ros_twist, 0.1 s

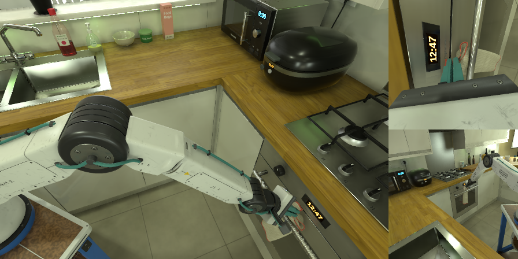R 654 -826 788, 37 -70 -62, -65 28 -70, 3. Camera 236 -644 1494, 64 28 -71, 40 -92 0

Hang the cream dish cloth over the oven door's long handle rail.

twist: {linear: {x: -0.077, y: 0.079, z: -0.055}, angular: {x: 0.12, y: 0.05, z: -0.04}}
gripper: {position: 0.000}
